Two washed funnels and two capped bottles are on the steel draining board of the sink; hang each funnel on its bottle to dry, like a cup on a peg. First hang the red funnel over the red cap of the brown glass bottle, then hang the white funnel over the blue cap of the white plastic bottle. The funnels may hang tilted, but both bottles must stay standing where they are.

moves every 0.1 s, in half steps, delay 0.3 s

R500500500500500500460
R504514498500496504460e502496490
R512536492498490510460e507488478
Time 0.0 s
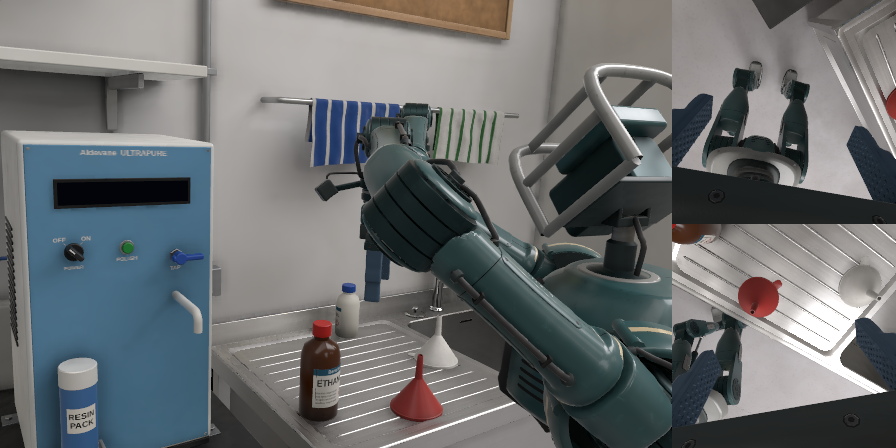C511 R543557568500600500520500598110e536535500 L518566457500600500521500598110e519526383

R520554487497484516460e515476469
R523564483495478520464e521468473
R523566483493474524500e517472485
R521564485493474524500e514482501
R519560485495474524500
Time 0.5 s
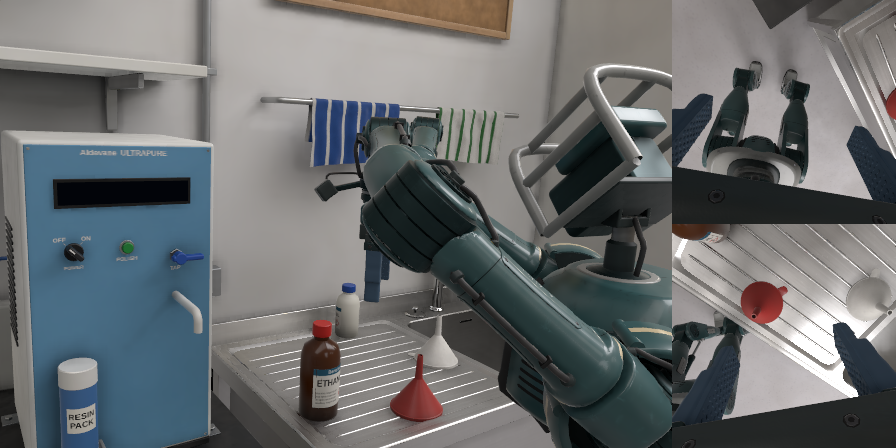C511 R546566566491600498511503599072e538532496 L518566457500600500521500598110e519526383

R519556485495474524500
R521554485495474524500
R521554485493474526500
R521556483493472524500
R523556481495472524500
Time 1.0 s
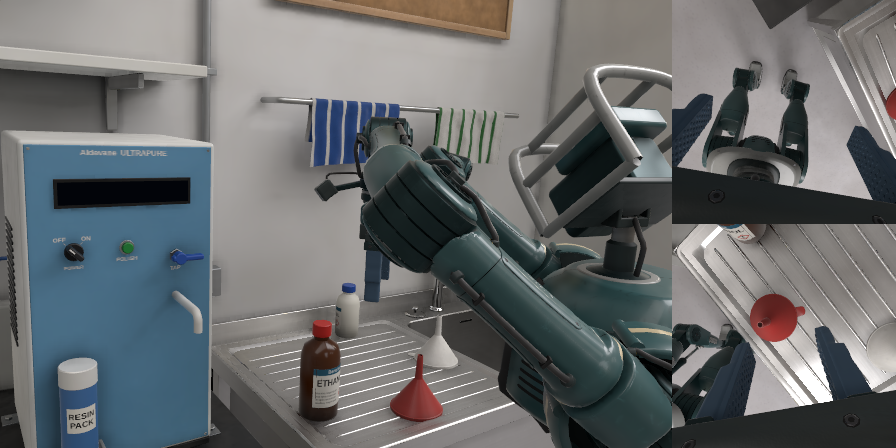C511 R551583561470595487485508599050e542527497 L518566457500600500521500598110e519526383

R525556481495474524500e526482559
R523558481495474526500
R521562483495474526500
R519566483495474524500
R513564483495476520500
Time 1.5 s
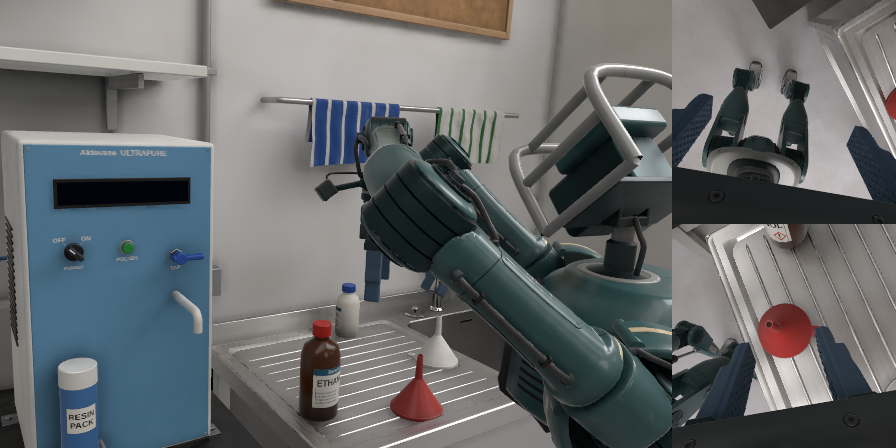C511 R557598557454584473459507591050e548522510 L518566457500600500521500598110e519526383

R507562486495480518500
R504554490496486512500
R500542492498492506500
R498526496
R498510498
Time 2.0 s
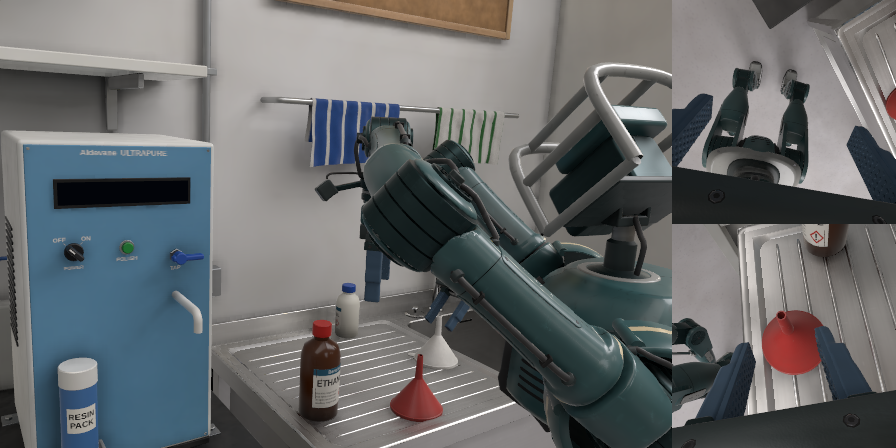C511 R561616552445571457439501580050e555527533 L518566457500600500521500598110e519526383

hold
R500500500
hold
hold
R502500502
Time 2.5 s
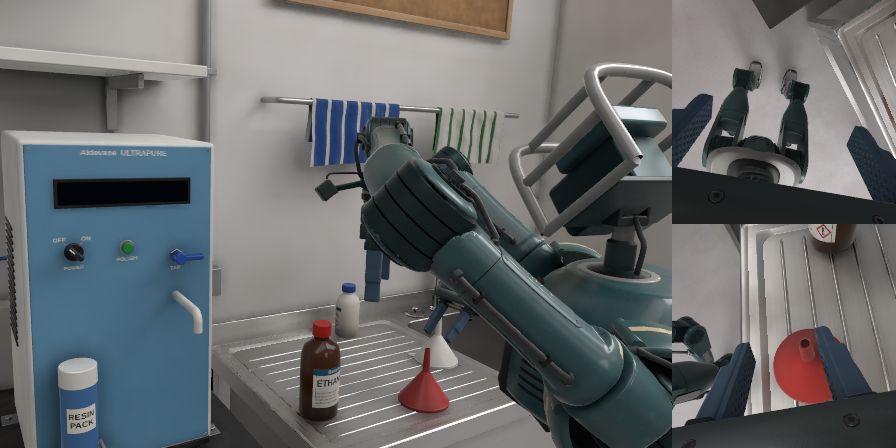C511 R560620551445571456438501579050e555529535 L518566457500600500521500598110e519526383

R509500516
R515500529
R519500537500500502500
R521500539
R517500533
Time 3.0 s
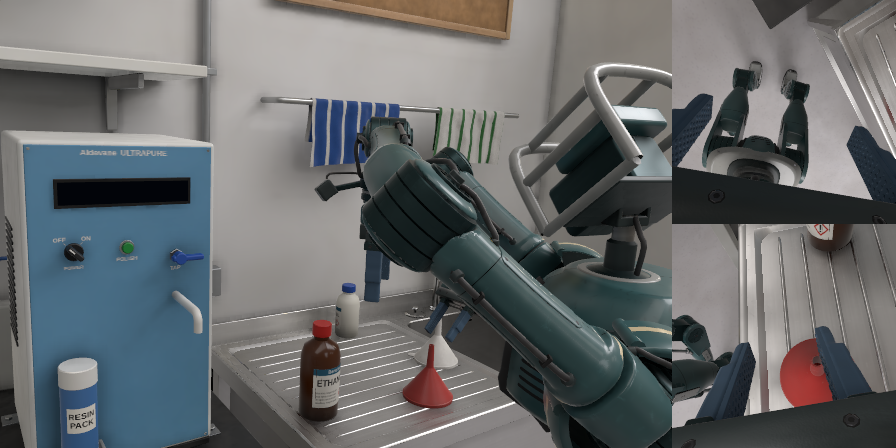C511 R562620554445571456438501579050e555529536 L518566457500600500521500598110e519526383

R511500524
R506500512
hold
hold
hold
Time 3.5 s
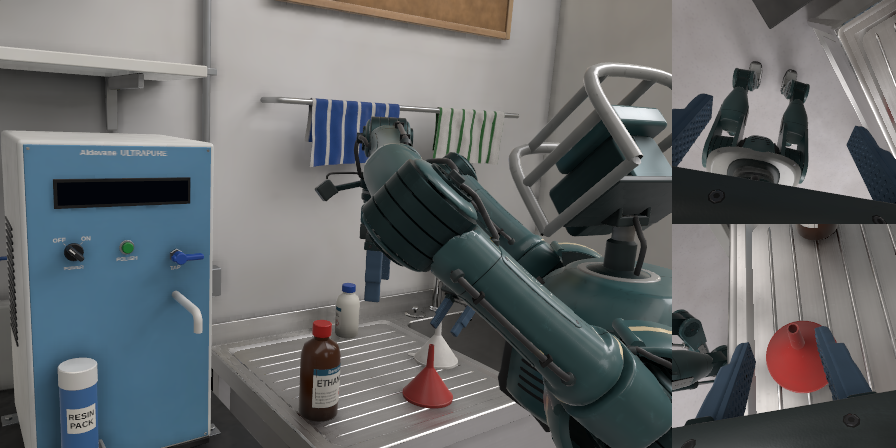C511 R566620562444571456438500579050e559532543 L518566457500600500521500598110e519526383

R504502510
R511502520
R515502523
R513500520
R506500510
hold
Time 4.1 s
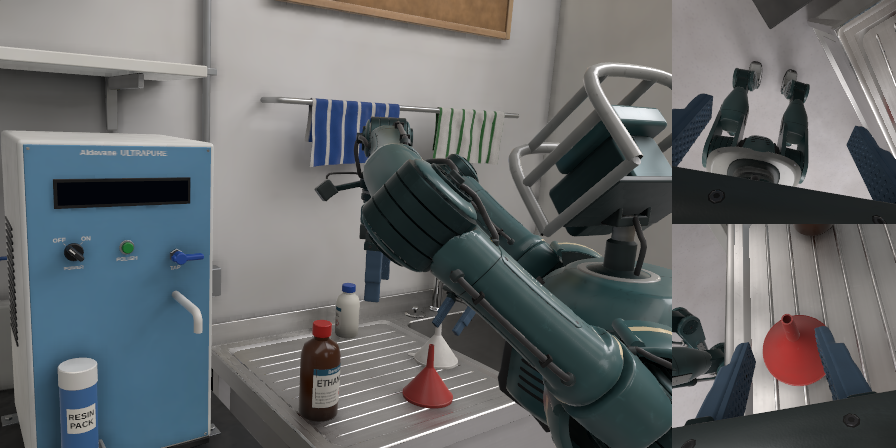C511 R568620565444571456438500579050e560533545 L518566457500600500521500598110e519526383

hold
R488516490
R473534479
R461546469
R457552466e484510493
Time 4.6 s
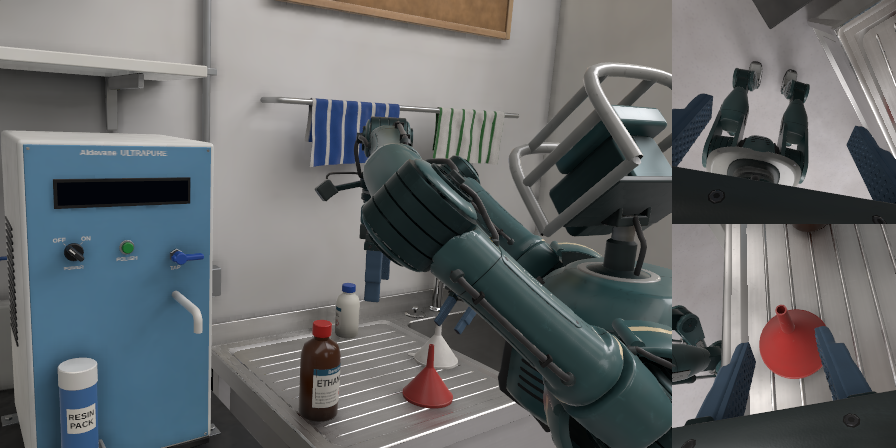C511 R569620566444571457438500579050e562533547 L518566457500600500521500598110e519526383

R459550468
R467544471
R477534479
R485522487
R492512494
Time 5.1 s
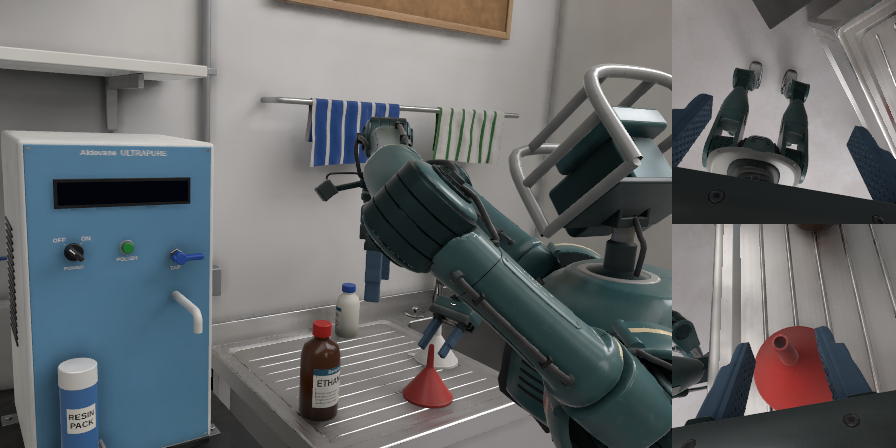C511 R558633558444571456438500579050e558537546 L518566457500600500521500598110e519526383

hold
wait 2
R500498500500500500460
R500498500500500500460
R500500500500500500460
R500500500500500500461
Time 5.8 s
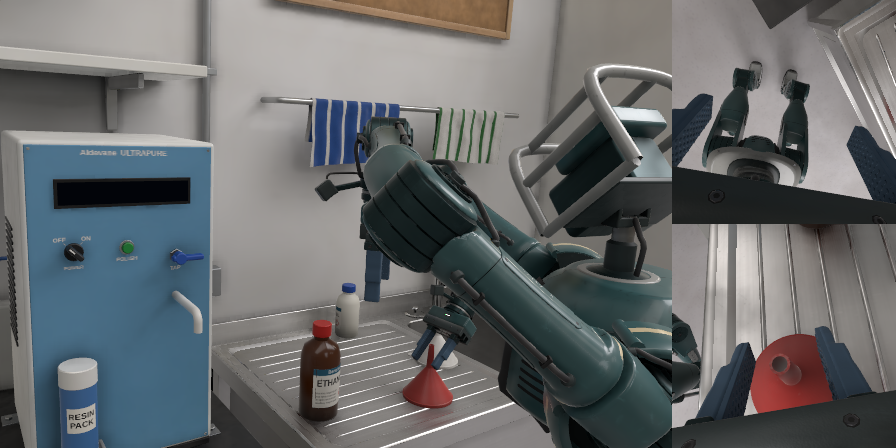C511 R556637556444571456438500579050e556539546 L518566457500600500521500598110e519526383

hold
hold
hold
hold
R500490500
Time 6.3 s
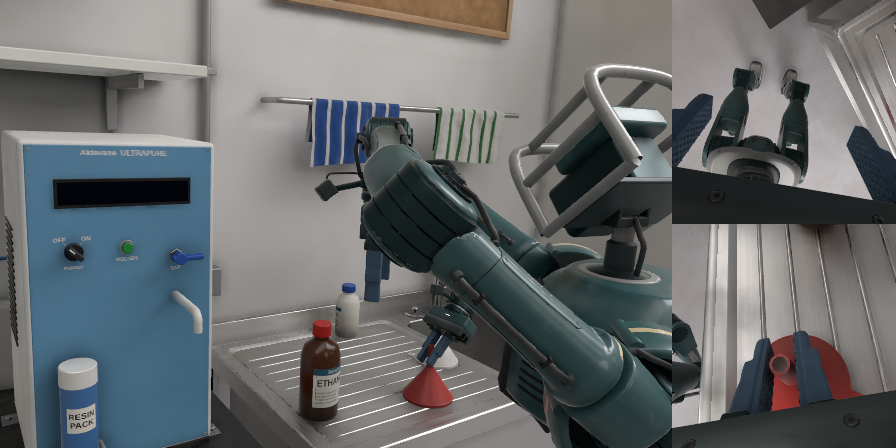C511 R556637556444571456438500579016e556539545 L518566457500600500521500598110e519526383

R498474500
R494450498
R488428496500498500500
R482414491500496500500
R475408485500494500500
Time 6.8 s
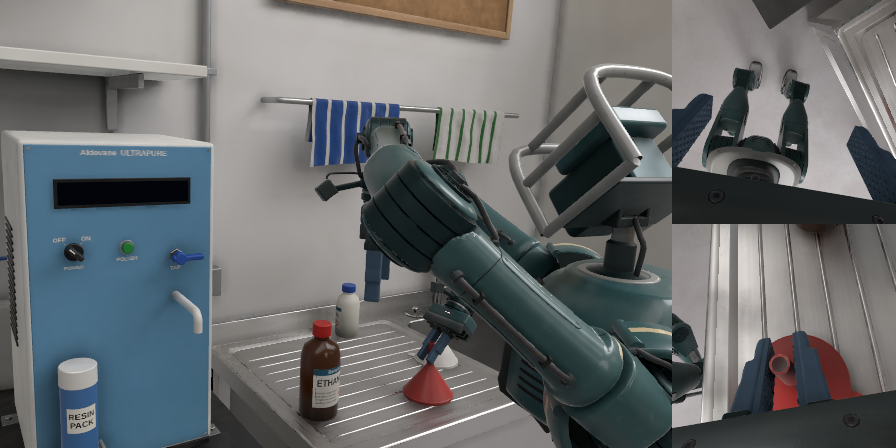C511 R555633556444571457438500579016e556535542 L518566457500600500521500598110e519526383

R473418483498494500500
R473436487498496500500
R480460493
R492484496500498500500
hold
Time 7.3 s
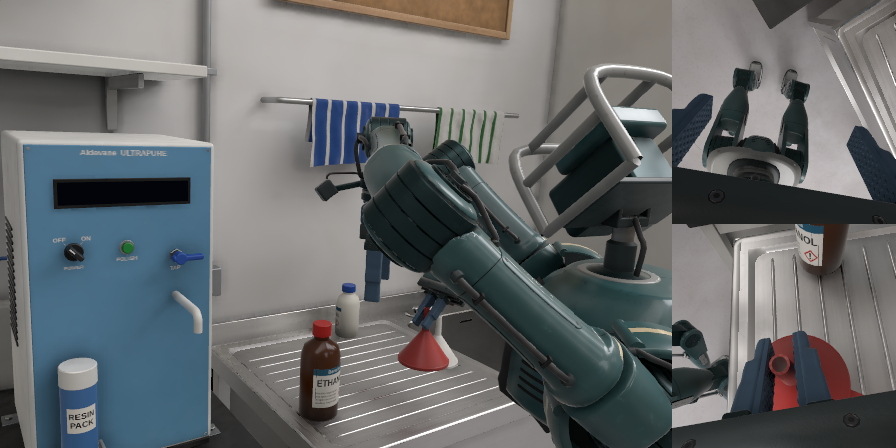C511 R550611553446571455435500576016e554523525 L518566457500600500521500598110e519526383

R500500500
hold
R492488498
R480466497500498500500
R464444489500496500500
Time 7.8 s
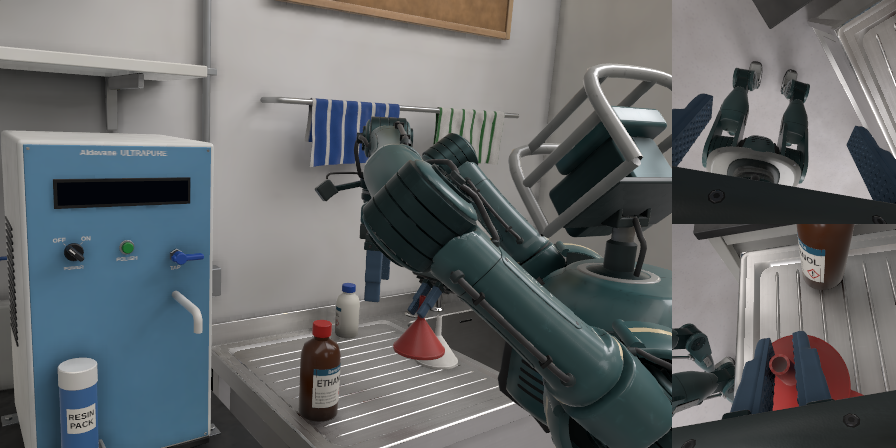C511 R548608552447571454435500576016e554522523 L518566457500600500521500598110e519526383

R449432482500494500500
R437430476500494502500e502476438
R429430473500492502500e504480440
R423436469498492500500
R419446465498494500500
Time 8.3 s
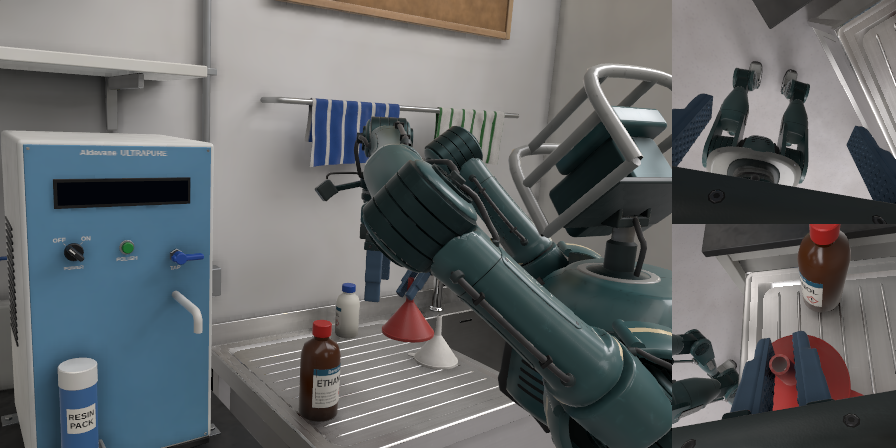C511 R539595549449571452432500574016e553518514 L518566457500600500521500598110e519526383

R415460463500494502500e509488462
R411472463500494502500e509492474
R409486465500494502500e491506476
R409504463500496500500e475520479
R417524467500498500500
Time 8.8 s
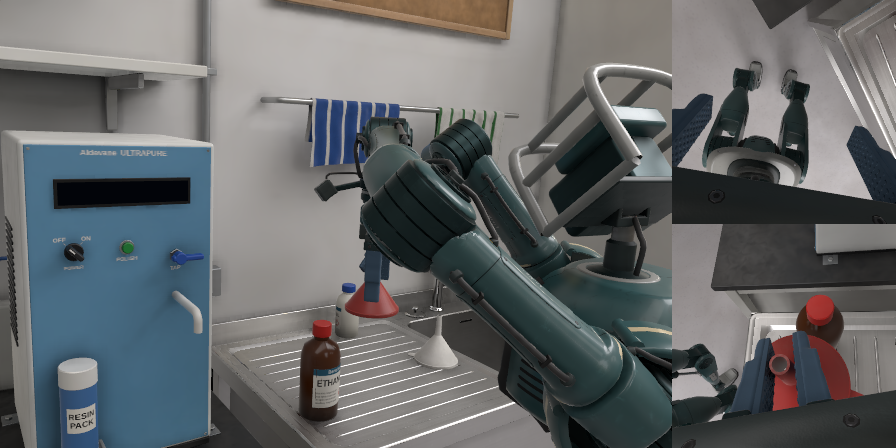C511 R515580539452571449427500568016e554515499 L518566457500600500521500598110e519526383

R433544476
R455556486
R478560493e470532501
R492556498e474530503
R498546500
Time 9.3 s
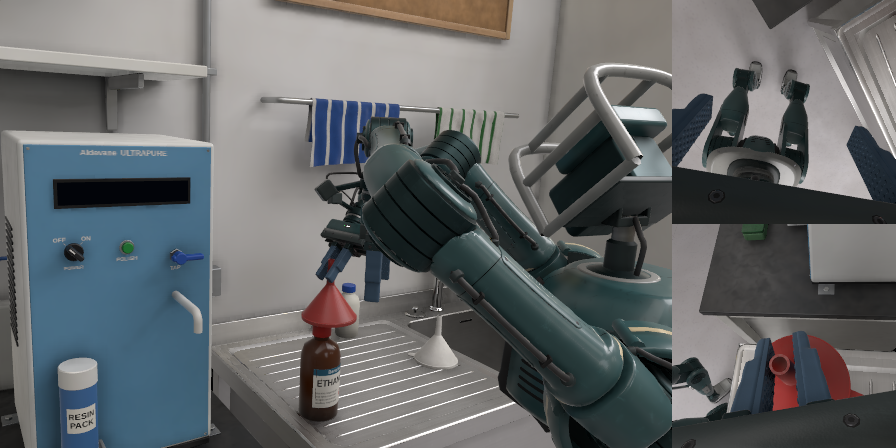C511 R496586532453571447425500567016e548520495 L518566457500600500521500598110e519526383

R502536502
R502526502
R502516500
R500506500
hold
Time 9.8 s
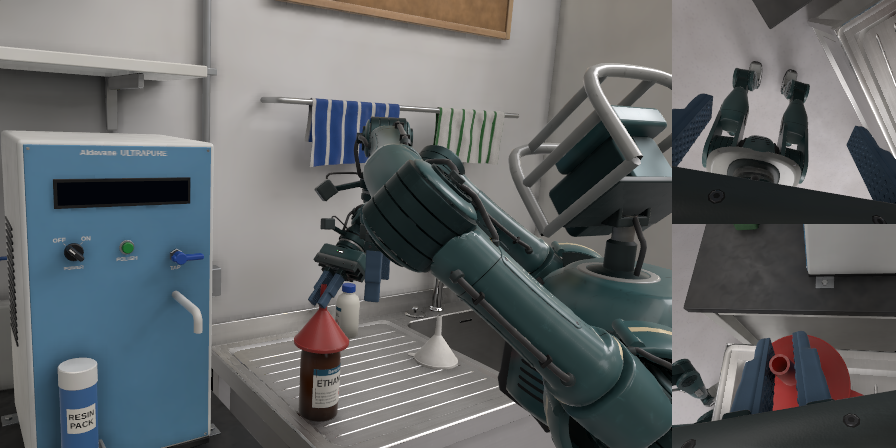C511 R494599532453571448426500567016e542527496 L518566457500600500521500598110e519526383

hold
R500500500500500500534
hold
hold
hold
hold
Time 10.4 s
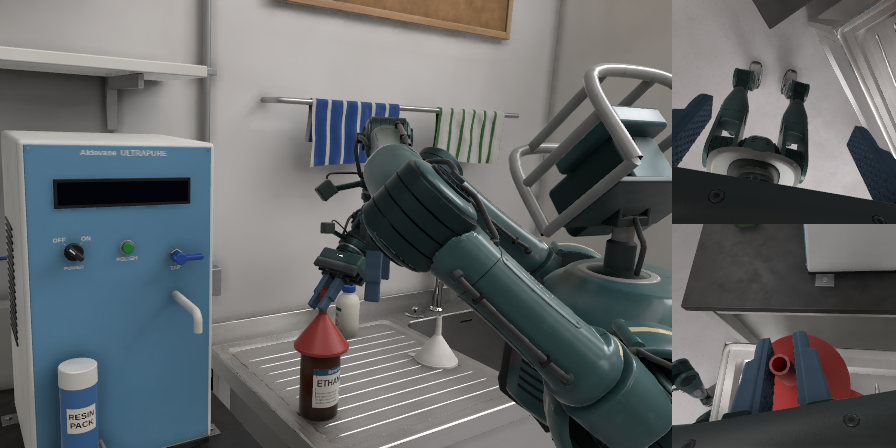C511 R494600532453571448426500567020e541528497 L518566457500600500521500598110e519526383

hold
R502496502
R515484515
R529470531
R550464550500508500500
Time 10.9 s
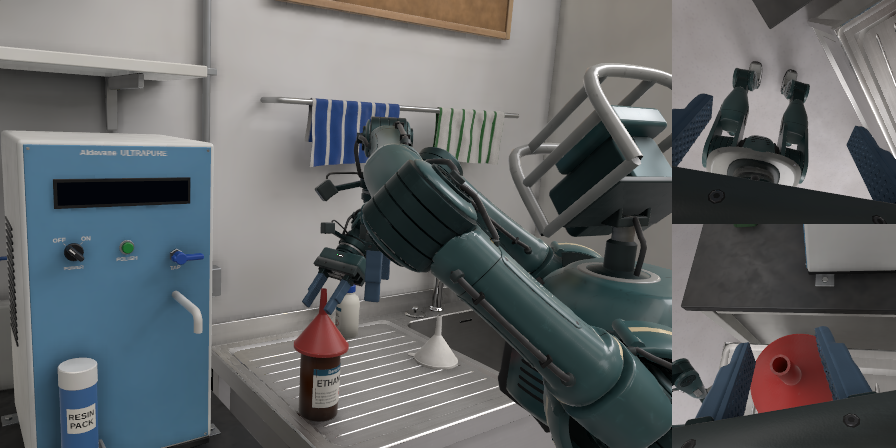C511 R494600532453571448426500567050e541528497 L518566457500600500521500598110e519526383

R566468564500518498500
R577482569500526498500
R581496571500530498500
R581506573500534498500
R579512573502536496500
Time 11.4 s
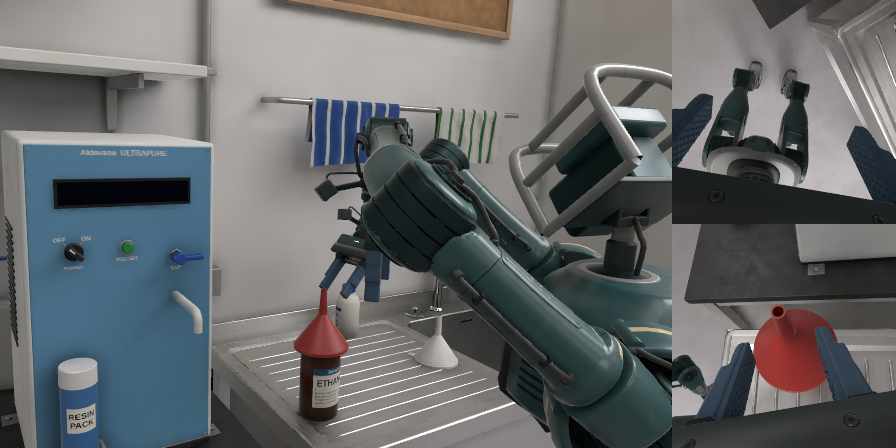C511 R504593542450571451430500571050e545523501 L518566457500600500521500598110e519526383

R581514571502536496500e522490543
R581516567500536496500
R579520567500536496500
R576526565502536496500
R576530565502538496500
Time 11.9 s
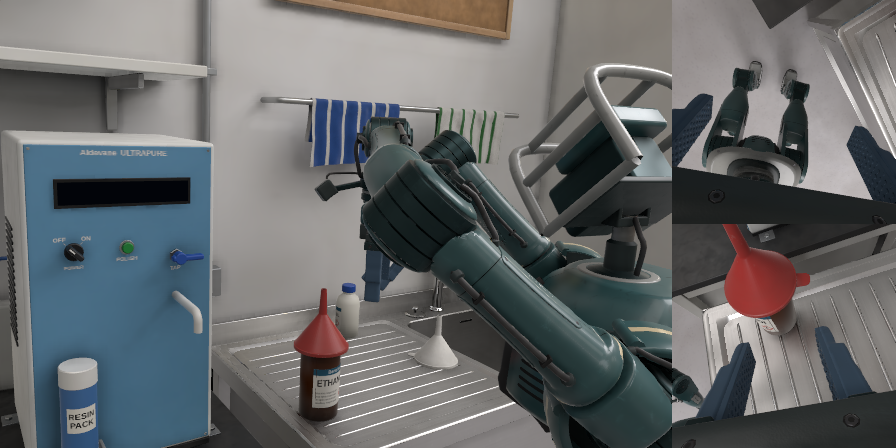C511 R526594561439573469456501590050e551520512 L518566457500600500521500598110e519526383

R576530565502538498500
R576532563500536498500
R576536563500536496500
R578538565502536496500
R582540565502536496500
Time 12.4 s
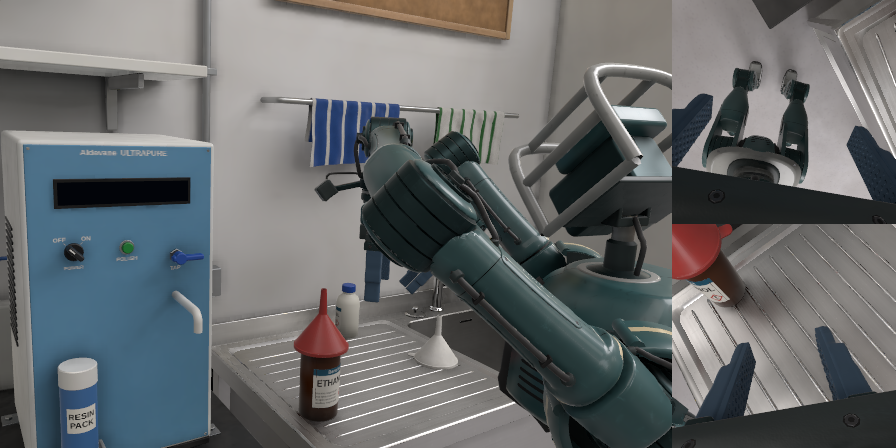C511 R547601579434574492489501599050e555521525 L518566457500600500521500598110e519526383

R580542563502534498500
R576544561502532498500
R566540556500526498500
R556534546500520498500
R539526533500512498500
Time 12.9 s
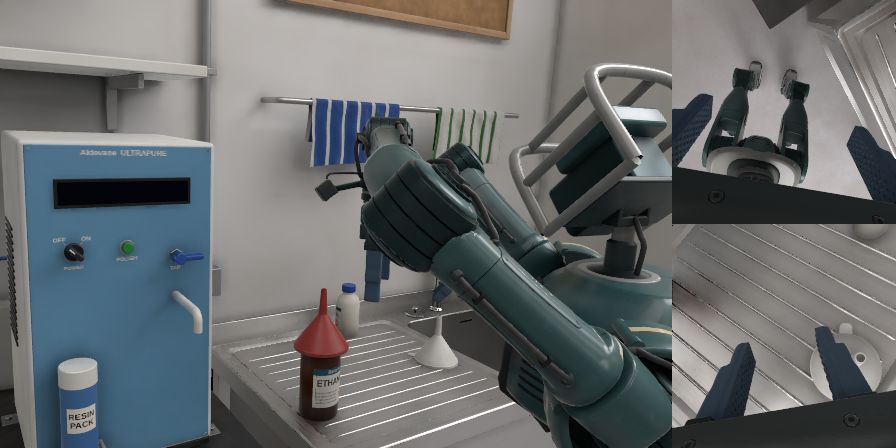C511 R569611596436576514522501598050e563527542 L518566457500600500521500598110e519526383

R525518521502506498500
R512510512
hold
hold
hold
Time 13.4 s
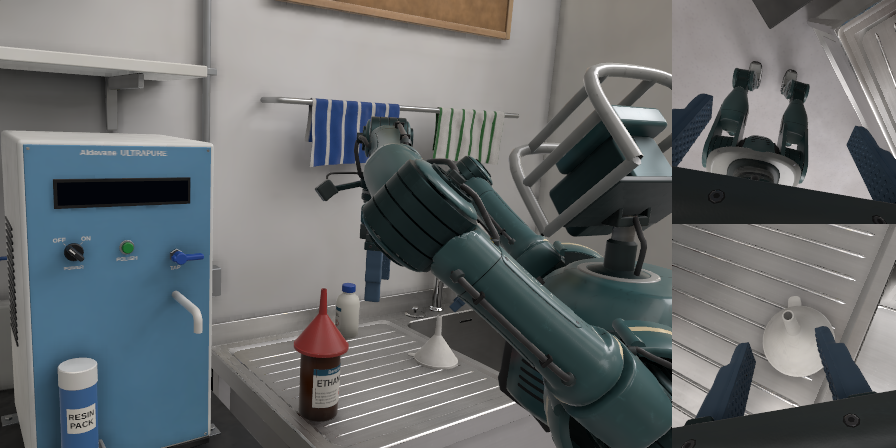C511 R582620607440577523537500593050e570534552 L518566457500600500521500598110e519526383

hold
R486516505
R472534509
R461548515
R457554518
R461552515
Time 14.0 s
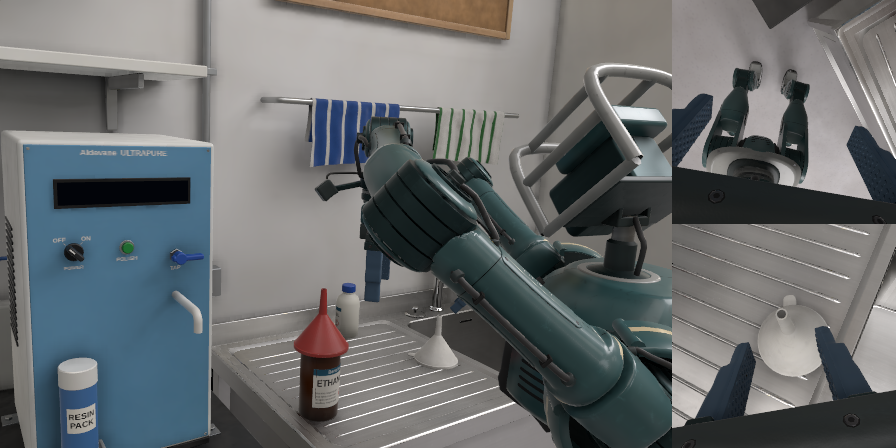C511 R581621607441577524537500593050e570535553 L518566457500600500521500598110e519526383

R466542511
R474532509
R482522507
R492510504
R498502502
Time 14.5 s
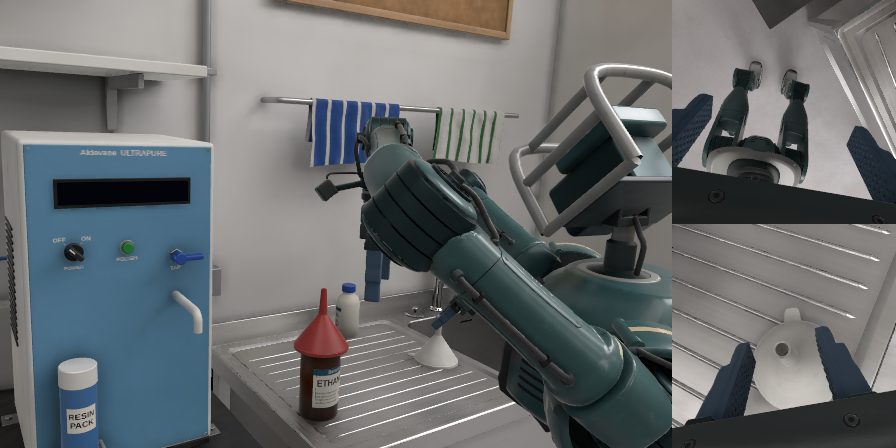C511 R571634611440577524537500593050e569541556 L518566457500600500521500598110e519526383

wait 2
R500500500500500500460
R500500500500500500460
R500500500500500500460
hold
R500500500500500500460
R500500500500500500463
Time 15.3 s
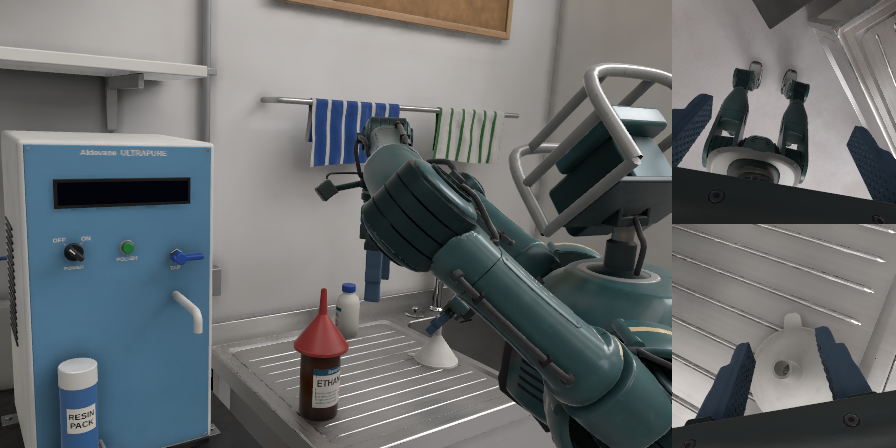C511 R569637612441577524537500593050e568543557 L518566457500600500521500598110e519526383

hold
hold
hold
hold
R498490500
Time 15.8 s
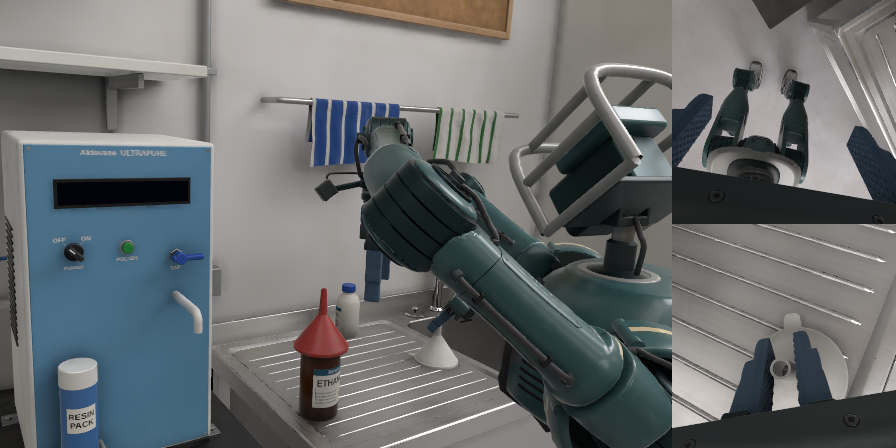C511 R569637612441577524537500593016e568543557 L518566457500600500521500598110e519526383

R496472502
R490448508500504500500
R481428517500508502500
R467418523502510504500
R453416532504516506500
R451426534504518506500
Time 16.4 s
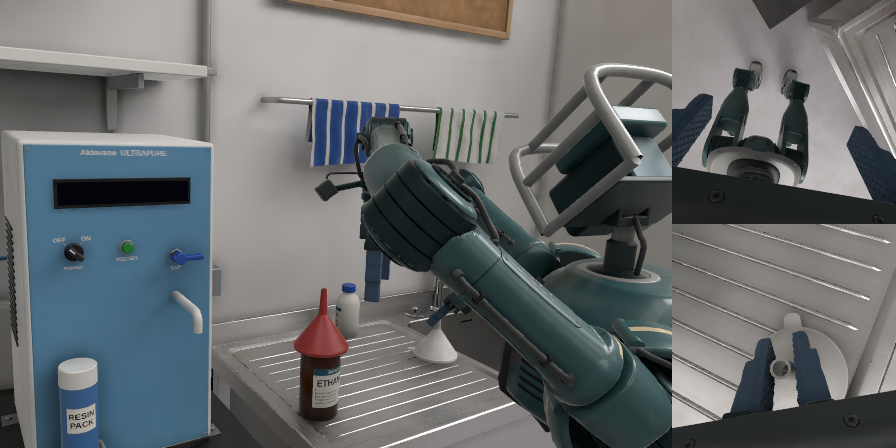C511 R568632613441577525538500592016e567540554 L518566457500600500521500598110e519526383

R459442530504514504500
R473466521502510502500
R488486510
hold
hold
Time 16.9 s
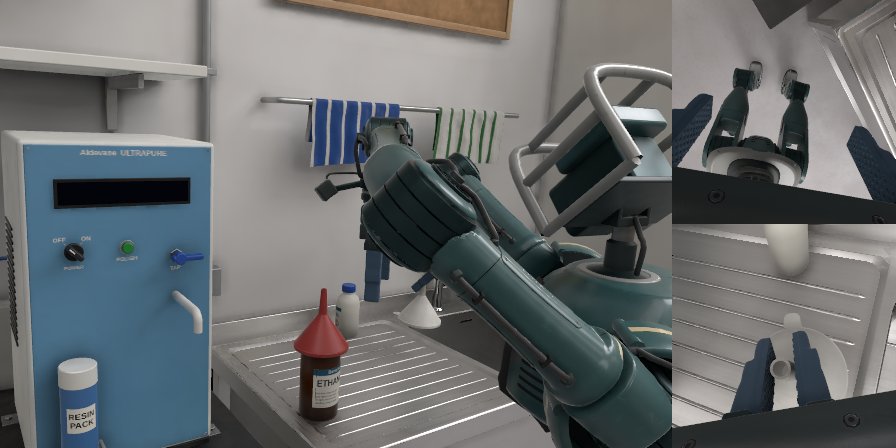C511 R557612621442574534550499587016e561532545 L518566457500600500521500598110e519526383

hold
hold
hold
R502502500
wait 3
R484482513502506502500
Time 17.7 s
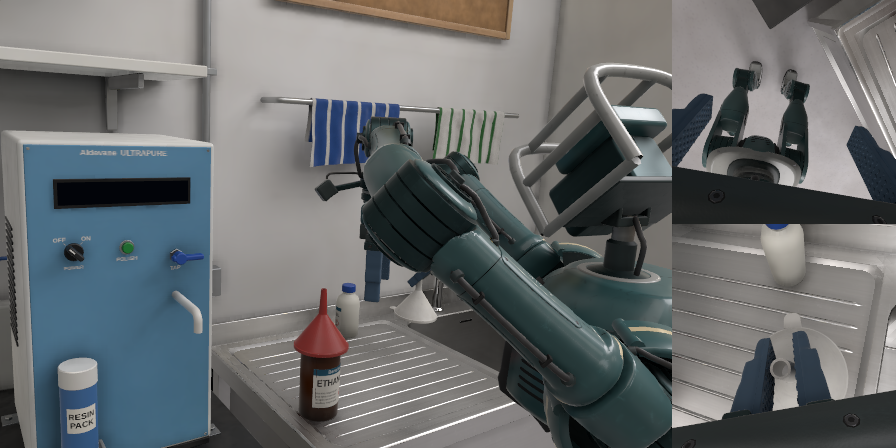C511 R556610622442573536552499586016e560531544 L518566457500600500521500598110e519526383

R465464525502512504500e493490484
R447450538504518504500
R440442548504522506500
R432444555504522506500
R426450559506522506500
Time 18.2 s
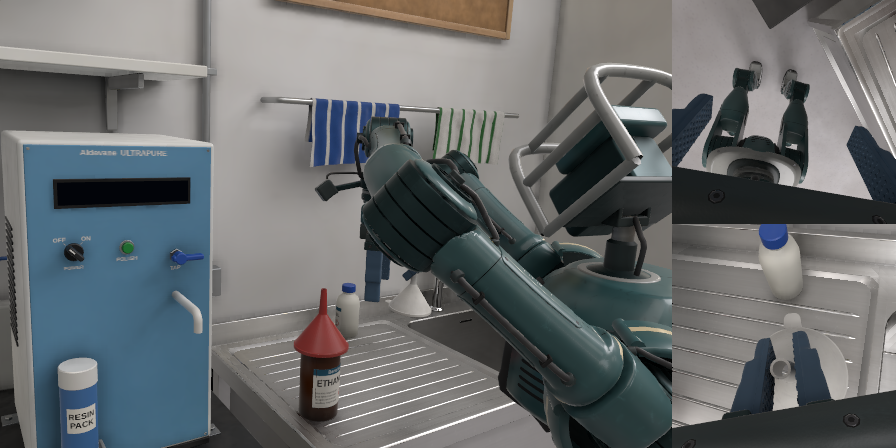C511 R551605626443572540557499582016e560530542 L518566457500600500521500598110e519526383

R420458559506522508500
R418470559506522508500
R418490557504520506500
R420510555504516504500
R434532547502510504500
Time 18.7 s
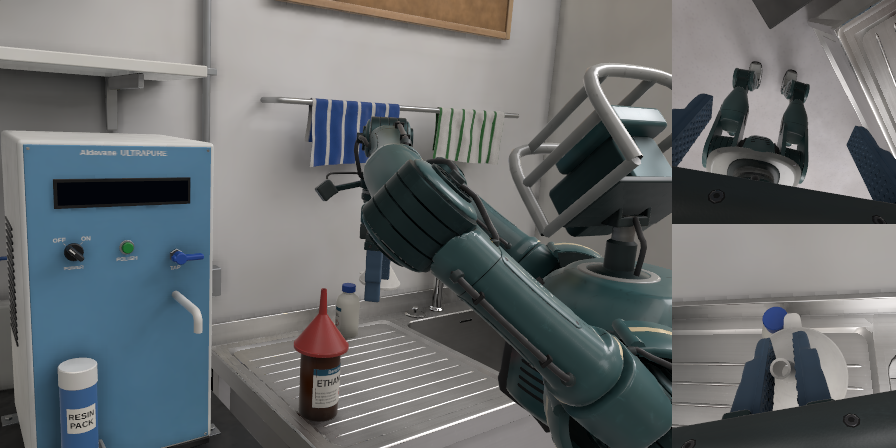C511 R532592641449567554572499569016e553534539 L518566457500600500521500598110e519526383

R451552536502504502500
R473560523
R488560512
R498554504
R502544500
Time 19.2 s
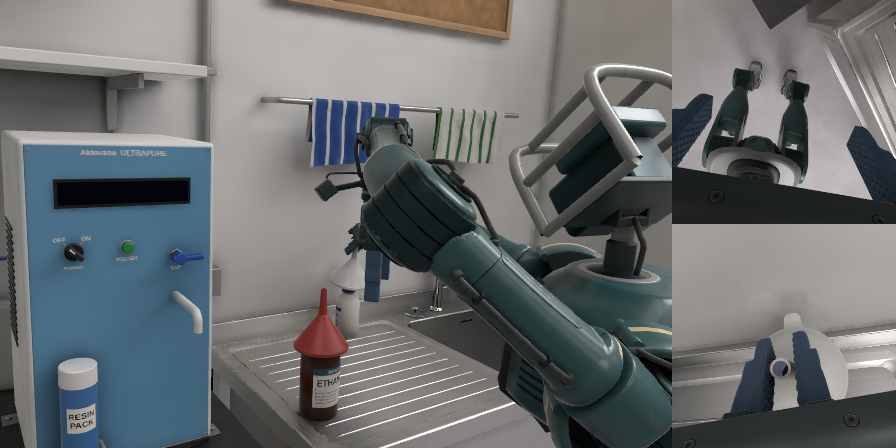C511 R514599653453565560579500562016e549550545 L518566457500600500521500598110e519526383

R504532500
R504524500
R502512500
hold
hold
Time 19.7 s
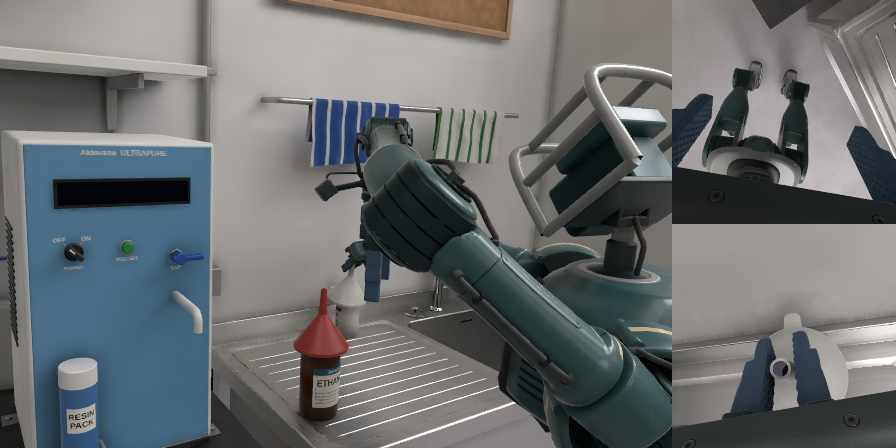C511 R513611654453564560579500562016e549557548 L518566457500600500521500598110e519526383

hold
hold
hold
R498500500
hold
hold
hold
R500500500500500500534
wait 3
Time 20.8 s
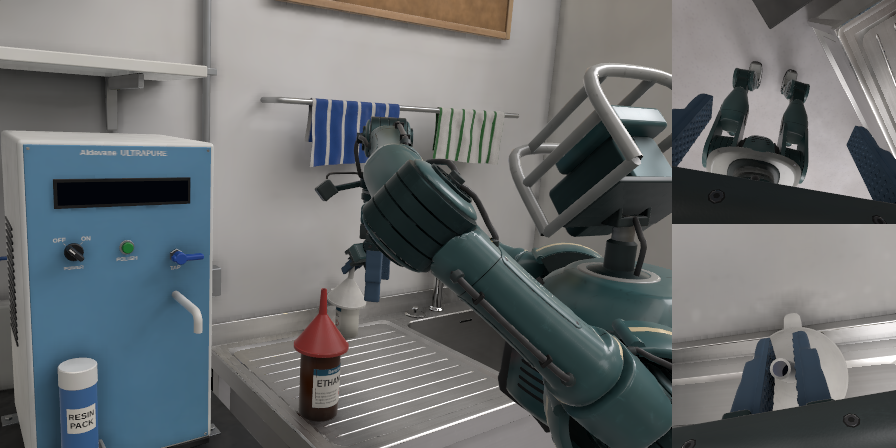C511 R513612654453564560579500562016e548558548 L518566457500600500521500598110e519526383

hold
hold
R506490492
R515476479
R527458463
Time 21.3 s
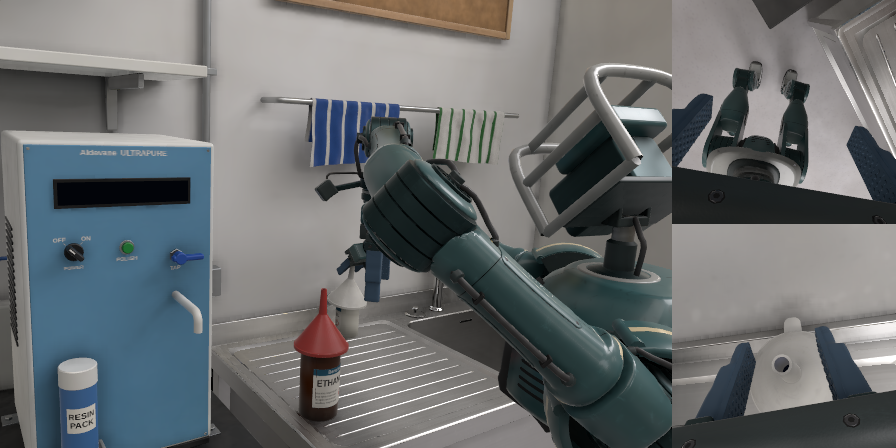C511 R513612654453564560579500562050e548558548 L518566457500600500521500598110e519526383

R538446451
R540444446
R536450449
R530460457
R525468469
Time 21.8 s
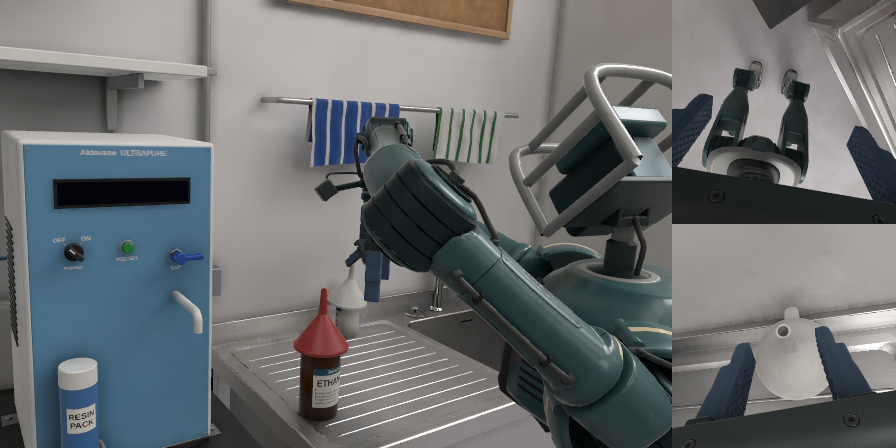C511 R520602645453564560579500562050e547547541 L518566457500600500521500598110e519526383

R517480481
hold
hold
R498500500
hold
